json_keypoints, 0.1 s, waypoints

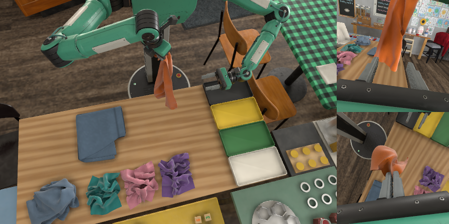R 479 -103 556, -13 24 -96, 82 57 3, 3. L 484 136 276, 0 -100 -3, -100 0 0, 60. Base. Camera 1034 -239 1293, -39 13 -91, 25 97 3
{"right": {"points": [494.9, -131.5, 671.7, 470.0, -109.3, 555.9, 488.9, -96.3, 556.6]}, "left": {"points": [484.3, 255.5, 280.2, 444.0, 135.7, 276.5, 523.6, 135.4, 276.4]}, "base": [0.0, 0.0, 0.000]}

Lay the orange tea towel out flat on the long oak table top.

{"right": {"points": [499.2, -122.4, 678.6, 472.1, -110.8, 561.7, 487.2, -92.8, 562.3]}, "left": {"points": [486.9, 249.8, 257.9, 446.5, 130.1, 254.1, 526.1, 129.7, 254.0]}, "base": [0.0, -0.1, 0.000]}
